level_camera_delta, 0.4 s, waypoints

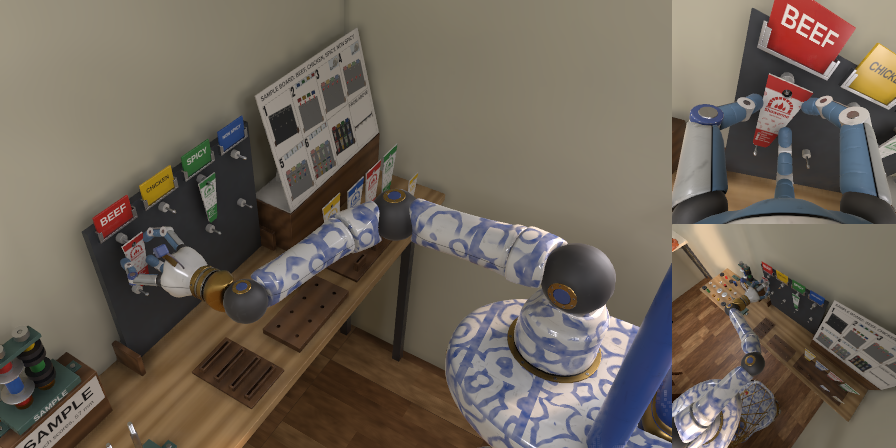R -360 795 837, -83 9 55, 56 11 82, 45, tips 0 -35 146, 24 17 145, -23 15 145. Base. Camera 1088, 0 65 76, 100 0 0

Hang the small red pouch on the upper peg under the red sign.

R492500506500500500486t500507498i497495499m501497499 B500500500
